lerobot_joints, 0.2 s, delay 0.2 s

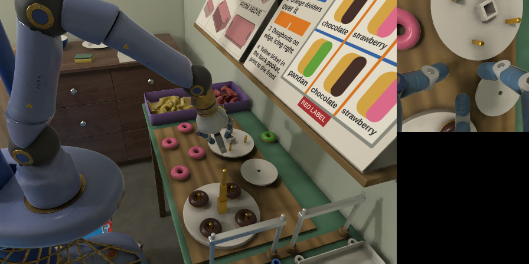R joints -1 17 16 113 13 33 20, 515 176 105, 26 28 -92, 95 -26 19, 37, tips 0 -26 146, 23 14 145, -23 13 145. Torso joints 417. Base. Camera 515 -483 619, -8 80 -59, 99 10 0
{"j1.pos": -1.1, "j2.pos": 16.6, "j3.pos": 16.2, "j4.pos": 112.5, "j5.pos": 12.9, "j6.pos": 32.7, "j7.pos": 19.7, "grip.pos": 26, "thumb_x.pos": 0.0, "thumb_y.pos": -26.2, "thumb_z.pos": 145.8, "index_x.pos": 23.4, "index_y.pos": 13.7, "index_z.pos": 145.5, "middle_x.pos": -23.1, "middle_y.pos": 13.1, "middle_z.pos": 145.4, "t1.pos": 416.8, "forward.pos": 0.0, "left.pos": 0.0, "turn_left.pos": 0.0}

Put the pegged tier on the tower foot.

{"j1.pos": -16.6, "j2.pos": 25.4, "j3.pos": 10.9, "j4.pos": 98.9, "j5.pos": 2.7, "j6.pos": 36.8, "j7.pos": 40.7, "grip.pos": 28, "thumb_x.pos": 0.0, "thumb_y.pos": -27.8, "thumb_z.pos": 146.6, "index_x.pos": 23.9, "index_y.pos": 14.3, "index_z.pos": 146.2, "middle_x.pos": -24.4, "middle_y.pos": 14.0, "middle_z.pos": 146.3, "t1.pos": 416.8, "forward.pos": 0.0, "left.pos": 0.0, "turn_left.pos": 0.0}
